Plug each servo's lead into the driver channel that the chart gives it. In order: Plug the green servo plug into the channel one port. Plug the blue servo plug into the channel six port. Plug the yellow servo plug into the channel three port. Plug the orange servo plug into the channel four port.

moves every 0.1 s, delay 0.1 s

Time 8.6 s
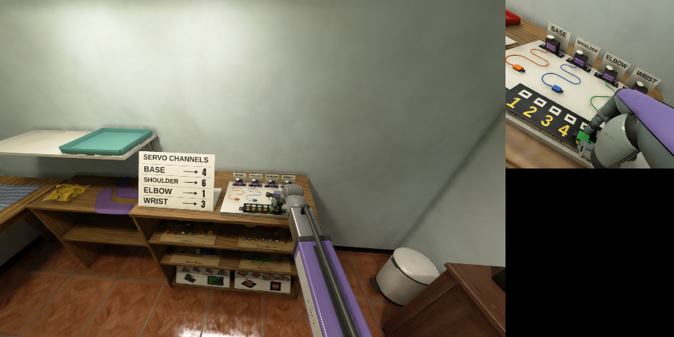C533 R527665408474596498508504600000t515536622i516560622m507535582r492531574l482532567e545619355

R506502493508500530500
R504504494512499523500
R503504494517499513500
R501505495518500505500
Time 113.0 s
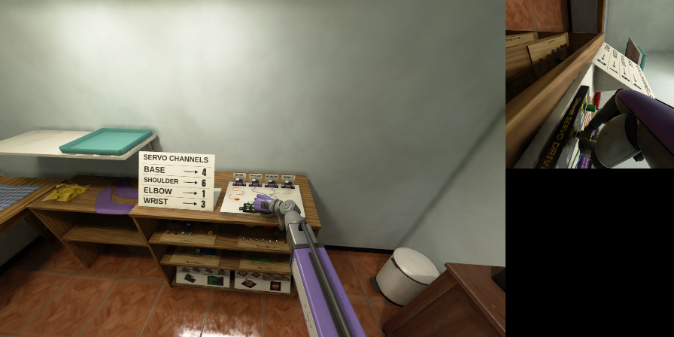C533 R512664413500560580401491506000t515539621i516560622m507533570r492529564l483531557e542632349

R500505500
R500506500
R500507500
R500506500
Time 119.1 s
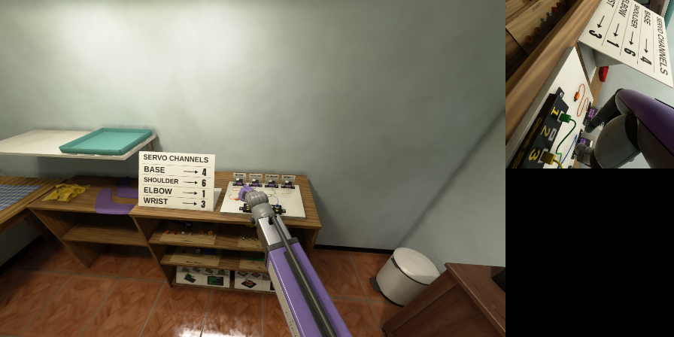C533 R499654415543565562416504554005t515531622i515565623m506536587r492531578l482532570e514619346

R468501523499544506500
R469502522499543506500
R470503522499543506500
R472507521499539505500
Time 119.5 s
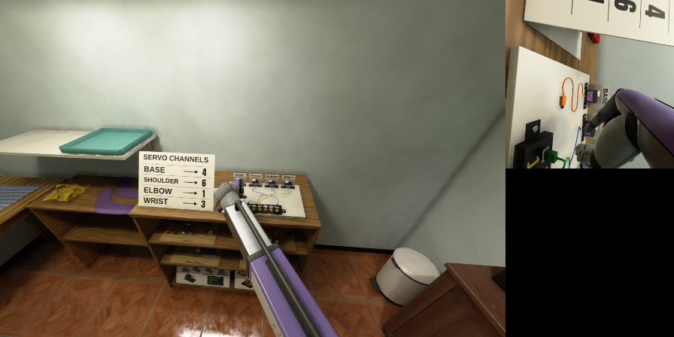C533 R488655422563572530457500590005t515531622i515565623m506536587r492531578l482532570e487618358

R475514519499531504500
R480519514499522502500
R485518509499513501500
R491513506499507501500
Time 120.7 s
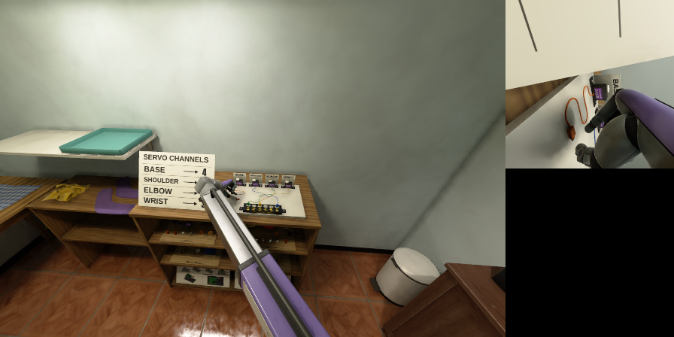C533 R478664429566575501498500600005t515531622i515565623m506536587r492531578l482532570e462624379

R501514505
R502512503500500501500
R502508500
R501503499
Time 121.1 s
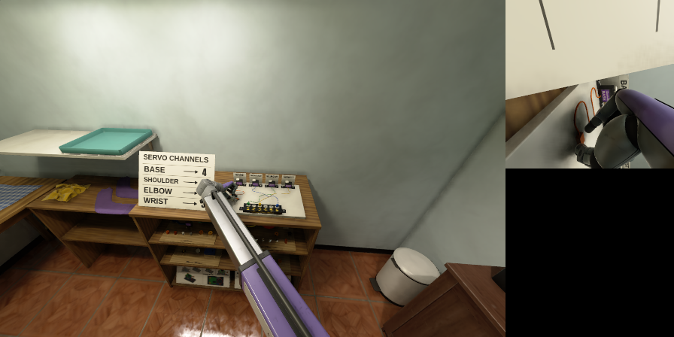C533 R476667435566575501499500600005t515531622i515565623m506536587r492531578l482532570e460626385

hold
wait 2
R501500500t501504500i501497500
Rt501505500i501495499
Rt501506500
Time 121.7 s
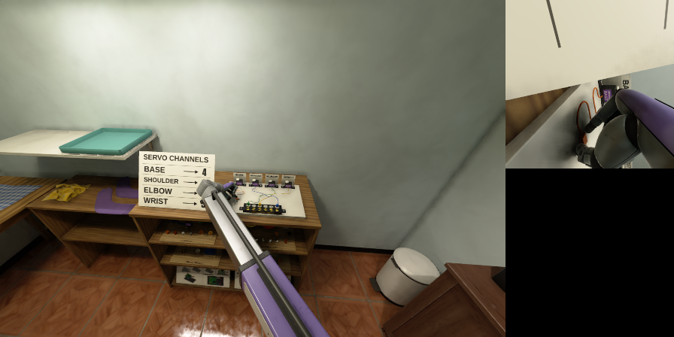C533 R478670431565576501498500600003t514532622i516563622m506536587r492531578l482532570e462629381

Rt501505500i500497500
Rt501506500i499503501
Rt502504499i499505501r500500499
Ri500502500m500499497r500499497l501500498
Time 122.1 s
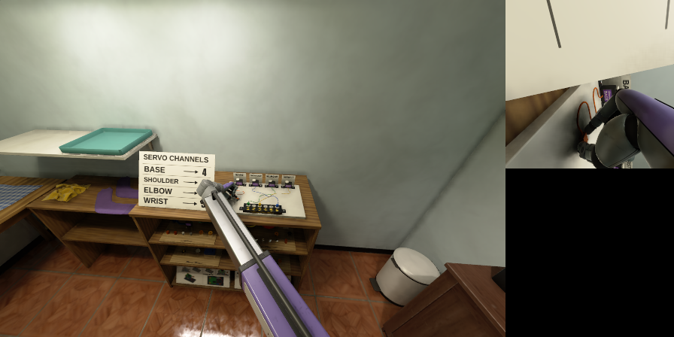C533 R478670431565576501498500600000t513536623i516562622m506536587r492531578l482532570e462629381

Rt502507498i500497500m500498496r500499496l501499497
Rm500498496r500499496l501499497
Rm500499496r500499496l501500497
hold
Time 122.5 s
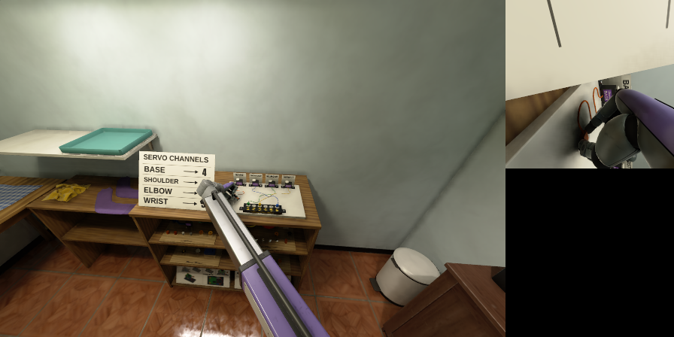C533 R478670431565576501498500600000t513538622i516563622m506535584r492530575l483531567e462629381

Rr500500497
Rm500499498
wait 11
R500499497
R500499492
R499498483501501500500
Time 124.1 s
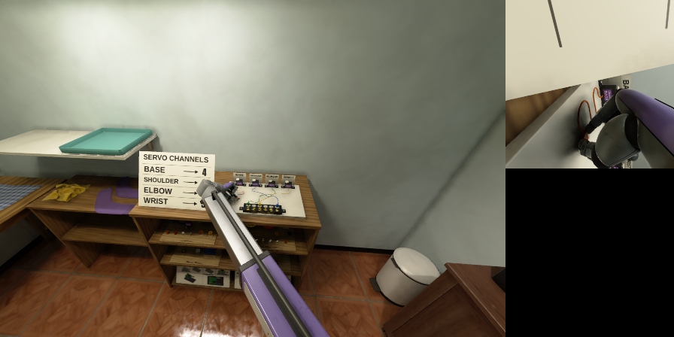C533 R478670431565576501498500600000t513539622i516563622m506534581r492530573l483532565e462629381

R499497475
R498497469500503500500
R498498466500504500500
R497499465500505500500
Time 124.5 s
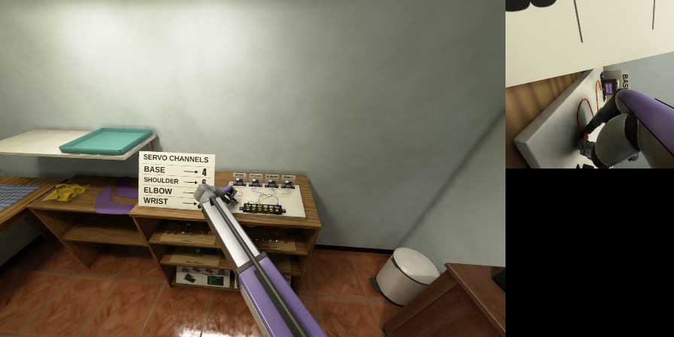C533 R475667426565576500501500600000t514538622i516563622m506534581r492530573l483532565e459626378

R498499466500505500500
R498499471499505500500
R499499479500504500500
R500500487504503500500
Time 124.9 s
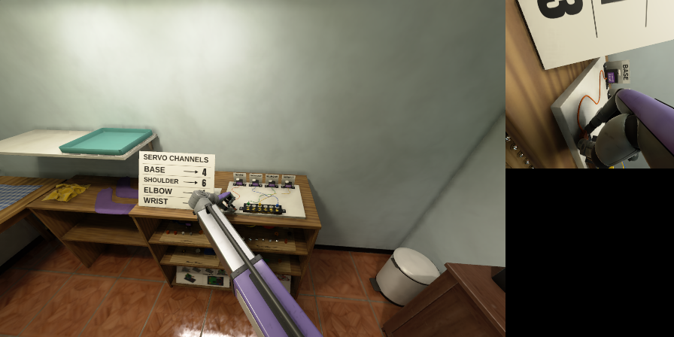C533 R474667414565576496507500600000t514538622i516563622m506534581r492530573l483532565e457627368

R500501492509502499500
R500503495514501499500
R500504497518500498500
R500505497517500498500
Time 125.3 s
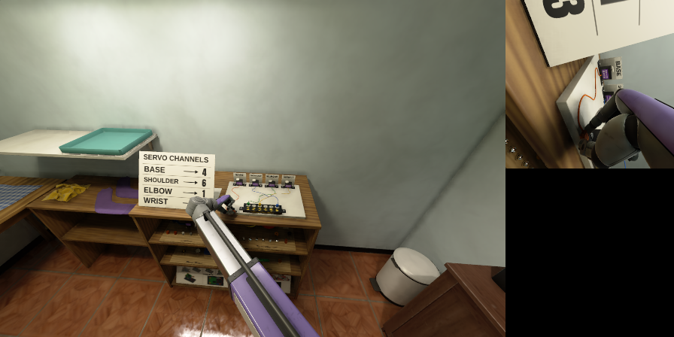C533 R476670407566575504509487599000t514539622i516563622m506534581r492530573l483532565e459632358

R500504498514500499500
R501503499508500500500
R501501500504500500500
hold
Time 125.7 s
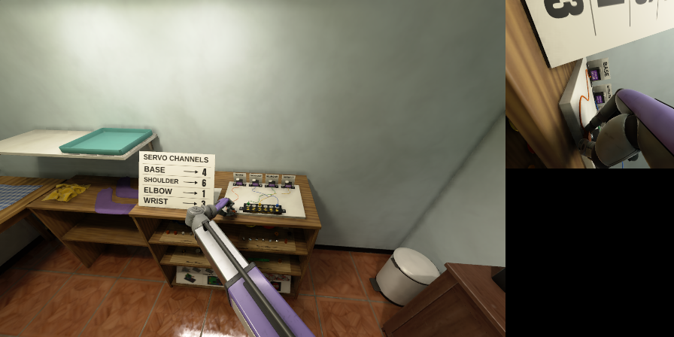C533 R476672407567573516509472595000t514539622i516563622m506534581r492530573l483532565e459638352

hold
Rt501504498i501496499
Rt501509497i501491498
Rt502514495i502486497m501499497r500499496l501499498
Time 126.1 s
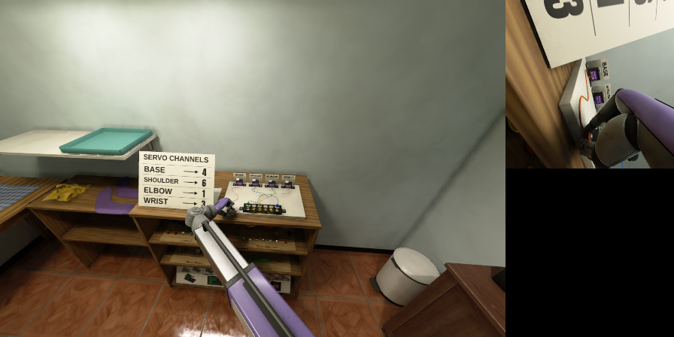C533 R476672407567572516509471595000t513539622i516563622m506534580r492530573l483532565e458639352

Rt503517493i503483495m501499496l501499496
R501499499m501499496r500499496
R501498499t503517493m500499496r500499496l501500497
Rm500499496r500499496l501500497
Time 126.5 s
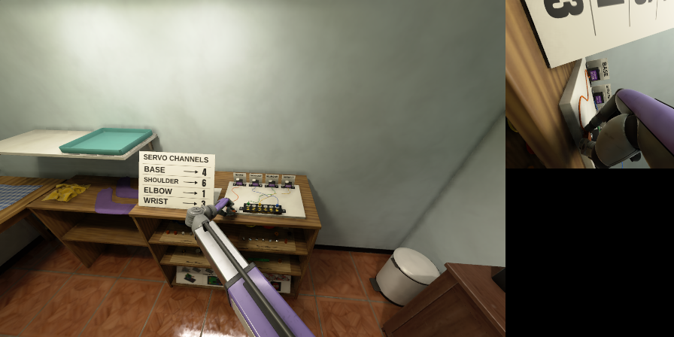C533 R476671407567572516509471595000t513540622i516562622m507534578r492529569l483531561e458639352

Rt502512495i501489497m500499496r500500496
R501499500t502508498i500494499m500499496l500500498
Rm500499496l500501500
Ri501492498m500499498r499501498
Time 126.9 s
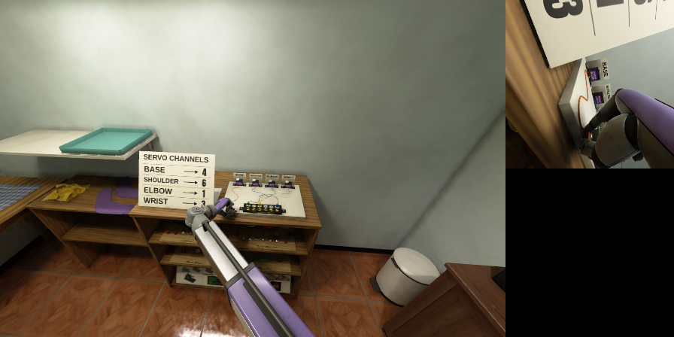C533 R474669411567572516509471595000t513540622i516563622m507533573r492529565l483531558e456636356

hold
hold
hold
hold
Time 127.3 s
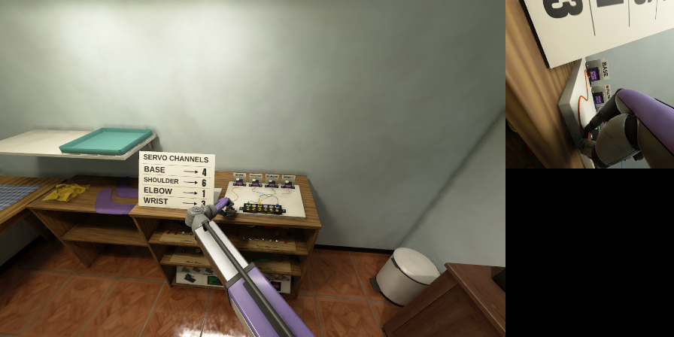C533 R476671407567572516509471595000t513539622i516562622m507533572r492529565l483531558e459639352

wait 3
R501493499501501501500
R502485499503503503500
R507477499508507508500
R513474500513512514500
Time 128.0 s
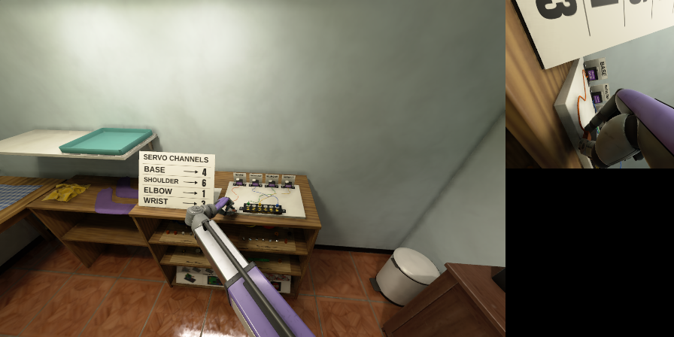C533 R474667411566573516511469595000t514539623i516562622m507533572r492529565l483532558e456634356

R521474499518518520500
R526475499522522524500
R529477499524524526500t501510496l501499502
R530478499525525526500t501512495i501490498l501499501
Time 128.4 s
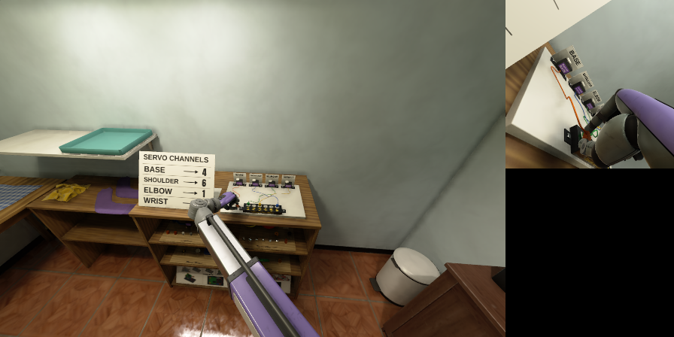C533 R482660407552583521538456582000t514539623i516562622m507533572r492529565l483532558e464629352

R530481499525525526500t502513494i502489497m500500499l501500500
R532484501525525526500t502514494i502486496m500500498r500500498
R535491503525524526500t502515494i502484496
R539499504525525526500t503517493i503483496l501500500
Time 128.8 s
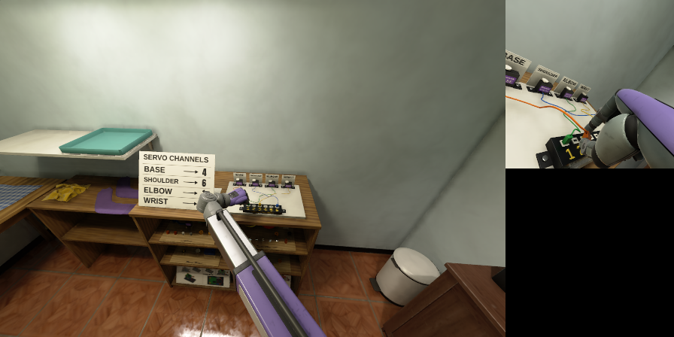C533 R492653408530588536575455548000t513540622i516562622m507533571r492529565l483531557e473623352

R541504505525524526500
R542506506525525526500t503518492
R540507506524524526500i501486496
R537508506523523524500
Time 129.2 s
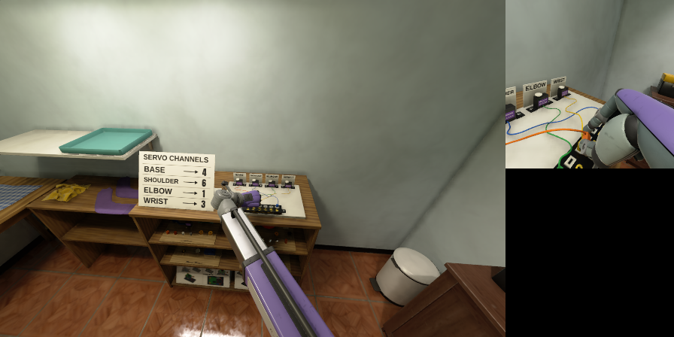C533 R507654410515581557597476508000t513539622i518560622m507533571r492529564l483531557e485623354

R528511504518518519500
R517513502512512513500
R507513500507507508500t505516493i501488497
R503510499504504504500t505511496i501494499m500500499
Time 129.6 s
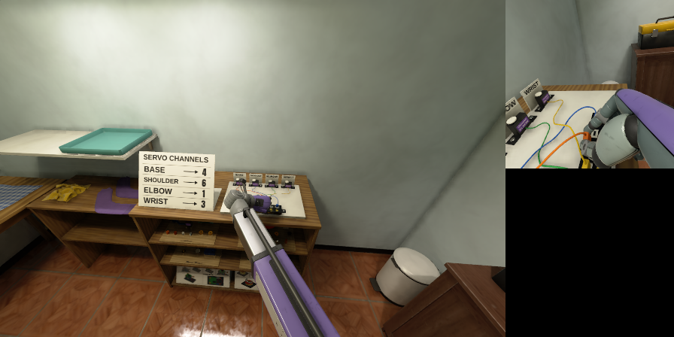C533 R517658413511568573598503481000t512539622i516560622m507533570r492529564l483531557e494626357

R501506499t505510497i501496499m501500500
Rt504511496m500500501l501500501
Ri500495499m500500502l501500502
Rt501510496
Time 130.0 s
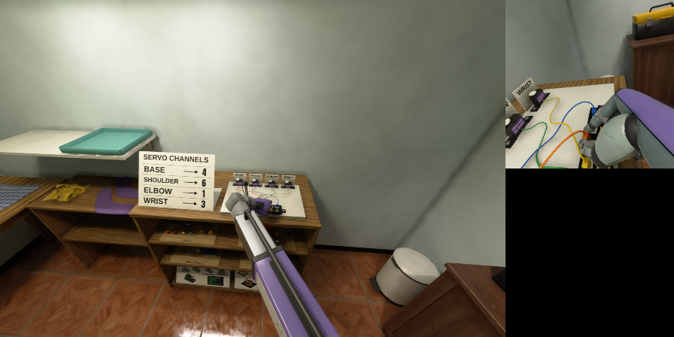C533 R518661413512566575597508478000t514539622i517562622m507533570r492529564l483531557e495628357

hold
hold
R501499499
hold
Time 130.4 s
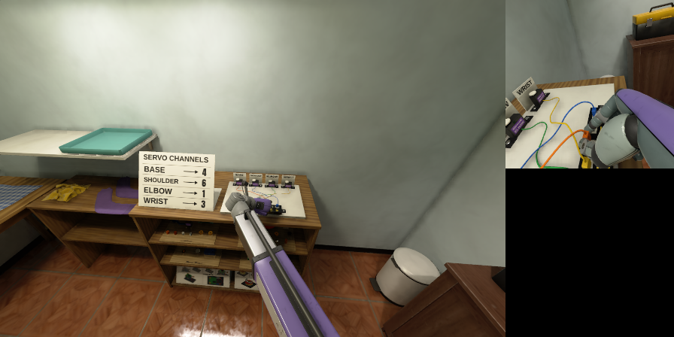C533 R518661413512566574597507478000t514539622i516562622m507533572r492529564l483531558e495628357

R501501499500499499500
R501502498500498499500
R501503497501497498500
R501502497501497498500
R501502498501498499500
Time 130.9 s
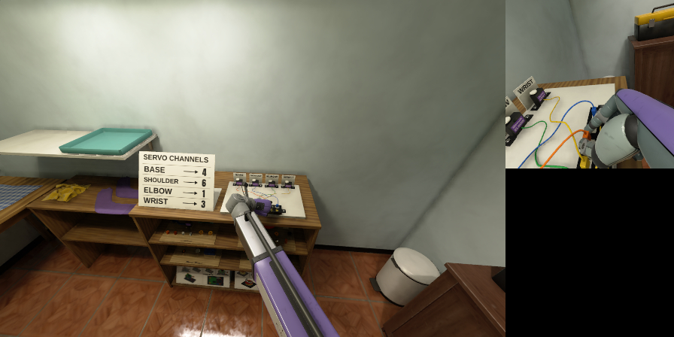C533 R518662413511565575598506480000t514539622i516562622m507533572r492529564l483531558e495629355

hold
hold
hold
R500500499
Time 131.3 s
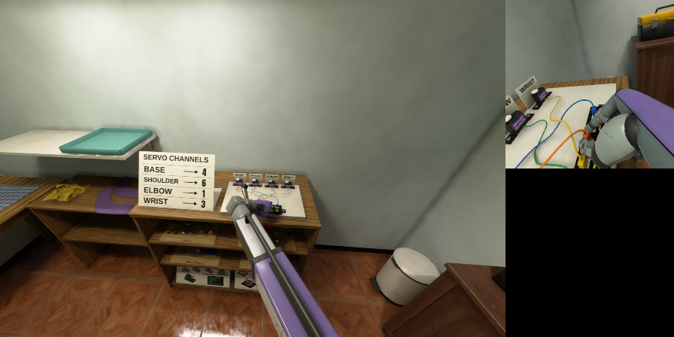C533 R518663412510565576598505482000t514539622i516562622m507533572r492529564l483531558e496630354

R500501500
R500502500
R501503500501500499500
R501503499
